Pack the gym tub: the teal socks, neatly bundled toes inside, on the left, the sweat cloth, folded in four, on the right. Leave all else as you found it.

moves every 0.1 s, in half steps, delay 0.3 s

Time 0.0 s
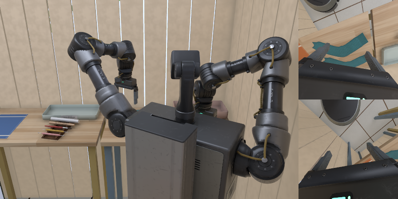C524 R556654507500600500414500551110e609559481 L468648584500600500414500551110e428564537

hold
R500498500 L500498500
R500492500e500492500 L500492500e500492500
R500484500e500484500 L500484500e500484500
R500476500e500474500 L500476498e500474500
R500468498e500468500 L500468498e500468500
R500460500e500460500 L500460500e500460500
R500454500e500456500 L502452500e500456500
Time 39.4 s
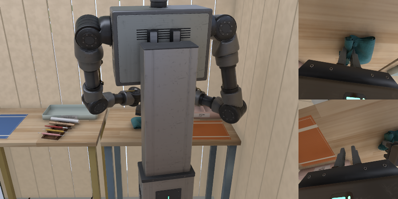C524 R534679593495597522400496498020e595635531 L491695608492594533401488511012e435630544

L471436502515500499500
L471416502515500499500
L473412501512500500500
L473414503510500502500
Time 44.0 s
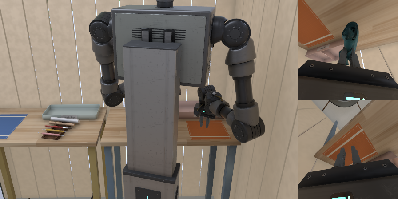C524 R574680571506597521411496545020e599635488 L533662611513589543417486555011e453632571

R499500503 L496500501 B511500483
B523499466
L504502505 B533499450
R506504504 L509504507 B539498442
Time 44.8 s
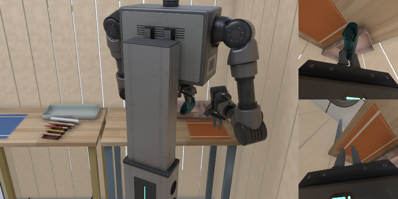C524 R592680570511597520422496562020e600635483 L560663617522589540430486570011e473632594

hold
R496498501 L493498498
hold
hold
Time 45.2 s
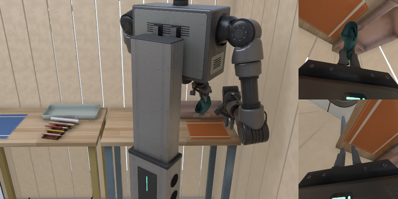C524 R606680570513598518431496572020e601635483 L581663621527589536440486579010e491632610

hold
hold
hold
hold
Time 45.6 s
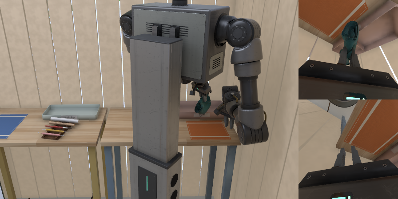C524 R606679570513597518431496572020e601635483 L580662621527589537440486579010e491632610

L471494529497476492500
L445492560492452486500
L428490578491440482500
L427490576493438483500
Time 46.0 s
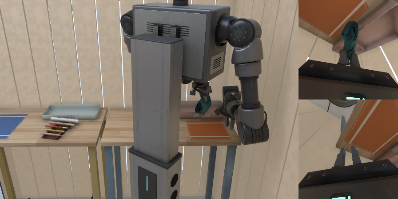C524 R606680570513597518431496572020e602635483 L580662621527589536440486579010e491632610

L430490574493438483500
L430492574493436483500
L431500571493438483500
L433510567494444485500
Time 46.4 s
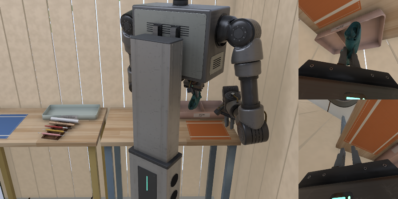C524 R606680570513597518431496572020e601635483 L567661634522589541414498551010e480631613

L446538545496462491500
L465560523499480496500
L488572507
L505570504
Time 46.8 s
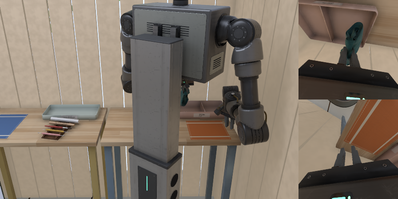C524 R606680570513597518431496572020e601635483 L554661649515589543401511511010e471631613

L522566499
L533564498
L542558499
L547552500
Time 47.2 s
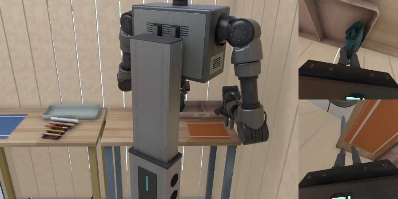C524 R606679570513597518431496572020e601635483 L550674652512589544401513503010e466629616

L552546499
L550540498
L533524498499498498500
hold
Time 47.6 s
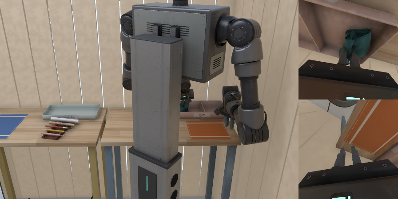C524 R606680570513597518431496572020e602635483 L557686652512589544401512503010e474629618

hold
hold
hold
hold
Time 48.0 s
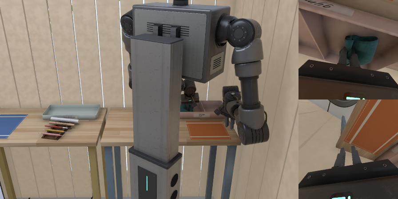C524 R606680570513597518431496572020e602635483 L565692652512589544401513502010e482629618

L506500501500500500510
L513498501500498500525
L516496501
L516496501
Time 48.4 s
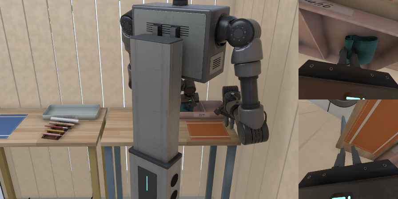C524 R606680570513597518431496572020e601635483 L564692652513589544401513502010e482629618

hold
L504494499
L512472496
L524444492
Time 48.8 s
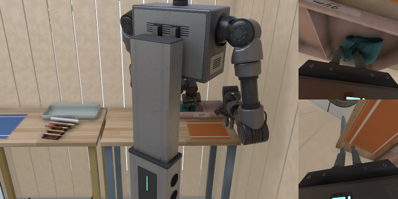C524 R606680570513597518431496572020e602635483 L567691652512589544401513501035e484629618

L522424479
L510420470
L501446477
hold
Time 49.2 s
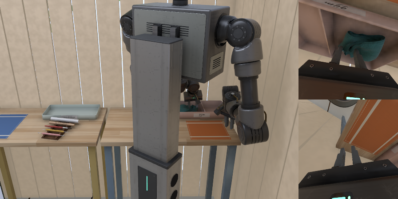C524 R606680570513597518431496572020e602635483 L570686651512589544401513501035e486629618

hold
L500502500
hold
hold
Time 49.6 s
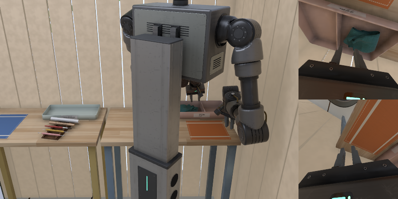C524 R606680570513597518431496572020e601635483 L571674647512589544401513501035e487628619

R495502496498510504500 L485502456497524510497
R490506493498522507503 L469506414494550519495
R486506491497528510500 L458510389492562523500
R485506489497526510500 L457510390491562524500
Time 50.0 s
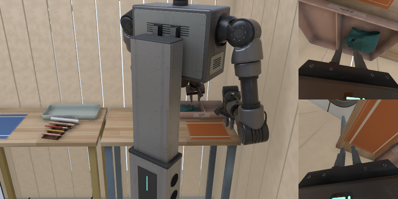C524 R606680570513597518431496572020e601635483 L571675647512589544401513501035e487628619

R484506492495526511500 L458510389492562526500e468524426
R486508491495528511500 L458510389492562526496e474522425
R487508492497528510500 L458510392492560526500e475518426
R487508492497528510500 L458510392491562524500e479514428
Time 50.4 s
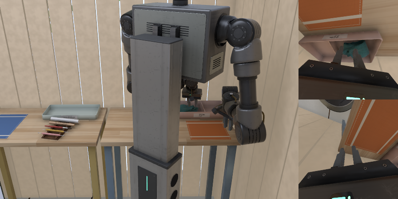C524 R603681568510598514444494583023e599636484 L564676628514593534408500538030e479632610

R489508496497528510500 L469512391489562523500e487510432
R492512499496530508500 L481520387488562521500
R500520507495530506500 L508532390487560517500
R511526515492532503500 L532540392485560511497
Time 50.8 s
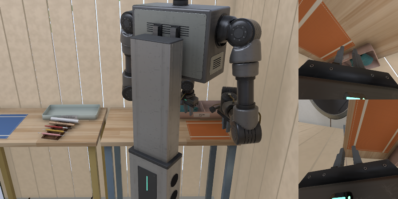C524 R601682567505599510462492592023e595636484 L555678605510597524434489574026e473636595

R516528518492534503500 L550544396483558507497
R516526518492532503500 L552544405482552506500
R508516511496520501500 L534528438488534504500
hold
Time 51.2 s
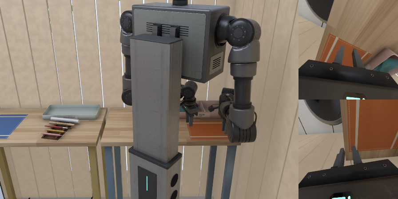C524 R600686568502600506483495598023e592637488 L556684583506599512473490596026e476638584

R500500500 L500500497
R500500500500500500500
R500500500
hold
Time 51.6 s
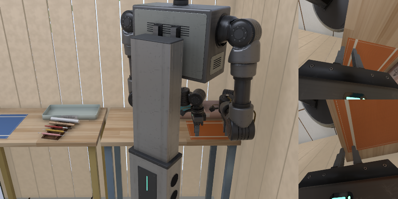C524 R603690570502600502498498600023e593637493 L563690569504600502499498600023e484638576

hold
R501520502 L501520502
R502540503500498500500 L502538503
R502544503 L501542504
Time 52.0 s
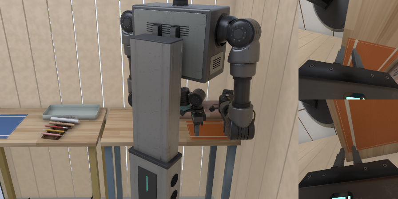C524 R603690570502600502498498600023e592637493 L563690570505600502498498600023e484638576

R501530502 L500530503499498498500
R500516500 L498516501
R500506500500500500490 L500504500502500499489
R501504504 L500504503
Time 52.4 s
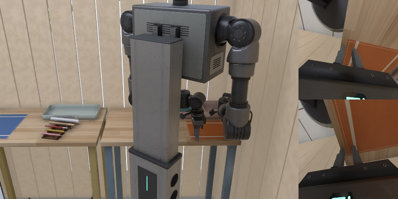C524 R603696571502600502498498600023e588638494 L563696570505600502498498600023e485638579

R500504510500500500477 L500504510500500500477
R501504514 L498504514
R499504513 L498504514
R500504510
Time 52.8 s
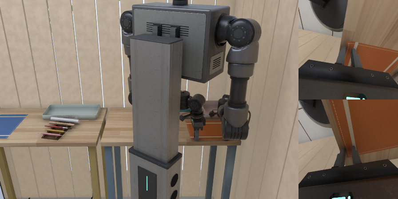C524 R603697571502600502498498600014e587638495 L563697570506600503498497600013e485638581

hold
hold
R500500503 L499502506
R499482513 L499482516
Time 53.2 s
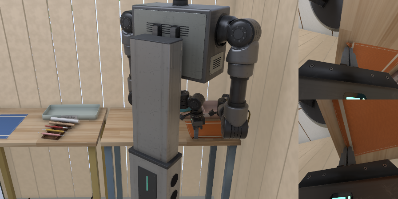C524 R603697573502600502498498600002e588638497 L563697572506600502498498600002e484638581

R501460524502500499500 L499460526502500499500
R501446532503500498500 L500446530500500497500
R499448528503500498500 L499448528500500497500
R499466518 L499468518502500499500
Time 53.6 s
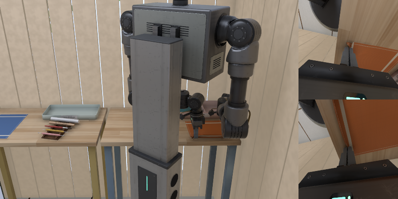C524 R603696574502600502498498600002e589638498 L563696574505600502498498600002e484638580

R499486506 L500488507
hold
hold
hold
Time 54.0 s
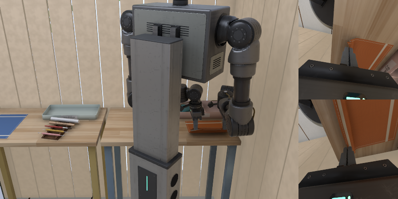C524 R603687580503600504497496600002e595637502 L563687579508600503498498600002e483638575

hold
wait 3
R498478531504500499500 L501476532502500496500
R497456564509500498500 L499456563504500495500
R497448584509500496500 L499450583504500495500
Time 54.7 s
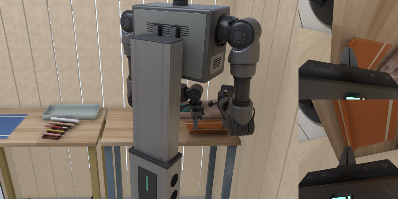C524 R603687580503600504497496600002e595637502 L563687579507600503498497600002e483638575

R500460587511500494500 L497460587504500495500
R498480588512500496500 L498478588505500494500
R498498586512500496500 L497498587505500494500
R497516577509500496500 L496518580505500494500
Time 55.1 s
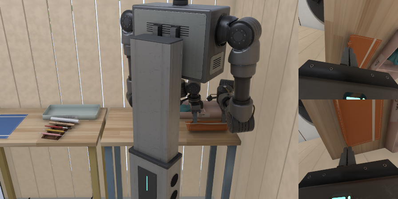C524 R602680590505600509497491600002e597637510 L563680589510599505498496600002e483638572

R498528568508500497500 L498530568505500494500
R498540558508500497500 L498540558
R498542548508500497500 L498542548502500496500
R500528527 L500528530
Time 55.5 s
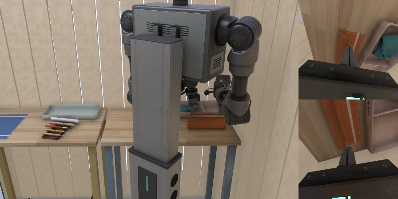C524 R602679607508598515497485599002e596635523 L562679606514599507498493600002e485638573

R500510507502500499516 L500510510502500499516
hold
hold
hold
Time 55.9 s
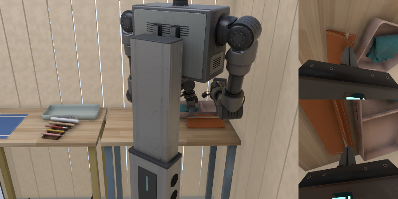C524 R602686617509598519497481598002e591633530 L562686616517598508497492600002e484638578

R499498496 L499498498500498500500
R497482472500496500500 L497482490499484498500
R494466445500492500506 L494468482495468496504
R493468423500490500500 L489474481492450496500
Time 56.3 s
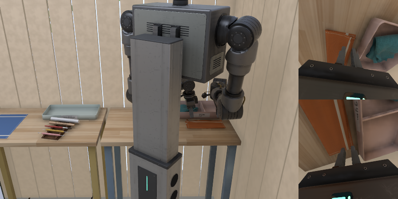C524 R602686617510598519497481598018e591633530 L562686616517598509497491600018e484638579

R489484414498488501503 L488490487492440496505
R489496414497486500500 L485502493492434496500
R486498413496484501503 L485504496489432495500
R487498415497484500500 L485504496489434496500
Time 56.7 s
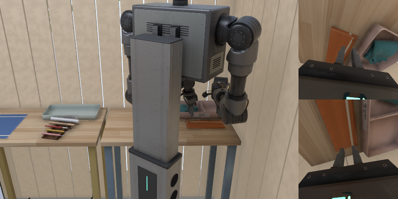C524 R601681608509598520493481598024e595635521 L561682614517598510477495597022e482638577

R488498412498486501503 L487502492491434494504
R488498412498486501500 L486502491491434494500
R488496412498486501504 L487506492490434497500
R488496412497486500500 L492516496487434502500
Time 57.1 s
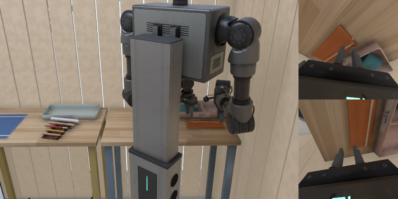C524 R598680590507598519482482597030e596637504 L558682613515598510435502576023e478638579

R488498412497484500503 L500526500485436506500
R488498412496484501500 L509530498483436510500
R488498417496486501500 L510530500484440512500
R491498444 L506520498489462508500
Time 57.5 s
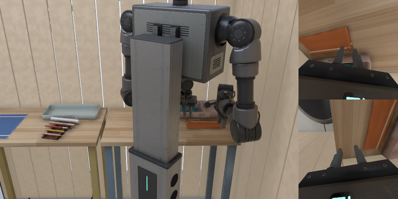C524 R596679572504598519473483595037e597636486 L555684611512599510408507538027e475638582

R496500478500496500500 L502508499497486502500
R499500498 L498500501500498500500
hold
hold
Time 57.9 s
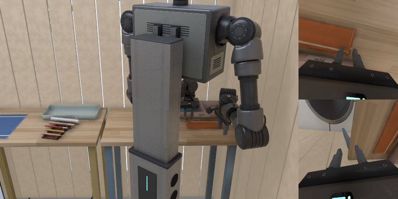C524 R593679556502598517464485592040e596633471 L557690611503600502400503499027e483638581

hold
hold
R502500499
hold
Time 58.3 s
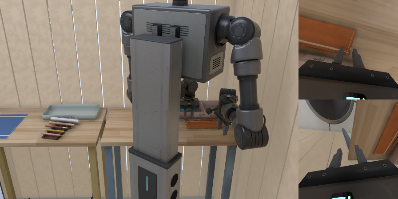C524 R593679556502598518464485592040e596632470 L557690611503600502400503498027e483638581

hold
L495522496500498500500
L492542493500496500500
L494544495
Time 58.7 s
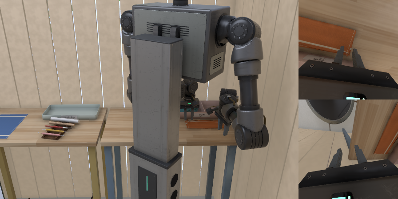C524 R593679556502598518464485592040e596632470 L557690611503600502400503498027e483638581

L497532500
L500516500
L500506500500500500493
L503504500
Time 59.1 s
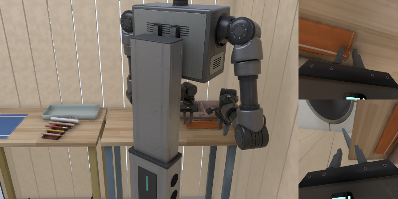C524 R593679556502598518464484592040e596632470 L556696610502600502400503496027e483638580

L507504500500500500486
L510506500499500498500
L508506501499500498494
L510506500500500497494
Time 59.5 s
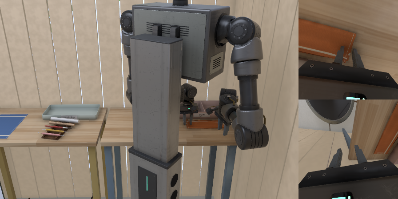C524 R593679556502598518464484592040e596632470 L556697610503600502400503496020e483638579

L510506500
L510506500500500500495
hold
hold
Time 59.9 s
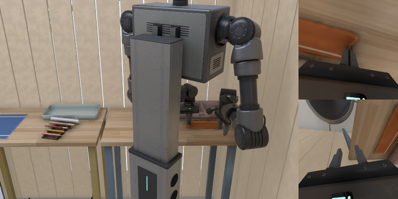C524 R593679556502598518464484592040e596632470 L558697610504600502400504496003e484638579

L503502500
L510486500502500499500
L521464502504500499500
L527450503504500499500
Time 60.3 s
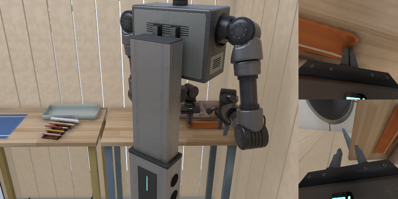C524 R593679556502598518464484592040e596632470 L559697610504600502400505496002e486638579

L527452500504500499500
L517470500
L507488500
L500498500
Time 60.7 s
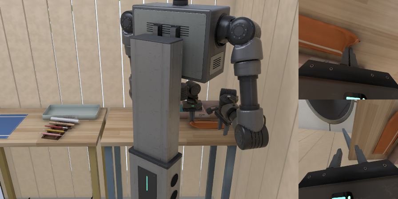C524 R593679556502598518464485592040e596632470 L563691611505600504400505496002e487638583

hold
hold
L536478501505500496500
L571456502511500492500
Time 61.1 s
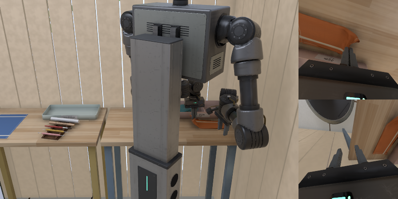C524 R593679556502598518464485592040e596632470 L565687611505600505400506496002e488637585

L592450504515502489500
L595464504512502489500
L594486503512500489500
L590510504512500489500
